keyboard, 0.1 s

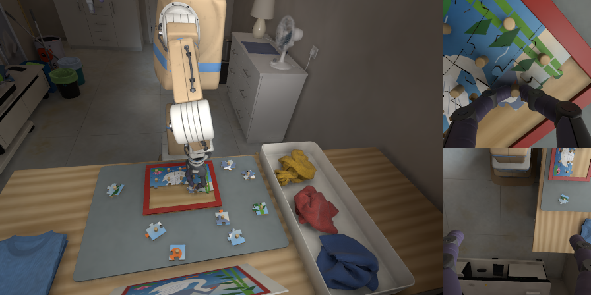R -390 189 858, 0 100 0, 19 0 -98, 126, tips 0 -74 146, 0 74 147. L -34 758 580, 0 100 0, 84 0 -55, 7, tips 0 10 146, 0 -14 146. Base. Camera 805, 7 68 73, 100 -10 0

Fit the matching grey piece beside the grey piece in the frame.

L> f1 x7
